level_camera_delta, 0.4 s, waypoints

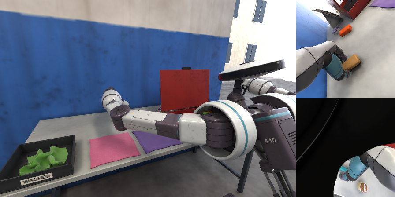R 869 441 1332, 19 98 8, -91 21 -35, 61, tips 21 17 153, 30 99 155, 6 99 155. L -218 507 1221, -9 97 22, -92 0 -40, 33, tips 21 -30 153, 30 -83 155, 5 -83 155. Base. Camera 1361, 1 28 96, 100 -2 0

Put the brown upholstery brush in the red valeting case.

R500500500500500500501t500499500i500500500m500500500 L504452493499499500486t501485497i500510498m500505499 B500500500
